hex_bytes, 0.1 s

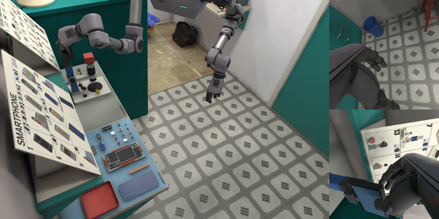R -436 635 997, -38 67 64, -85 2 -52, 27, tips 14 25 124, 22 67 125, 5 67 125, -11 40 65, -27 38 58. L 338 957 1023, 24 94 25, 48 -34 81, 79, tips 15 0 124, 25 -93 125, 5 -94 126, -11 -40 66, -27 -38 59. Base. Camera 1857, 4 73 68, 100 -5 0

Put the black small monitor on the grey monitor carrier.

800800800800800800B708008008008008008008008008008008008008008008008008008008008008002DF800800800800800800800800800800800800800800800800800800
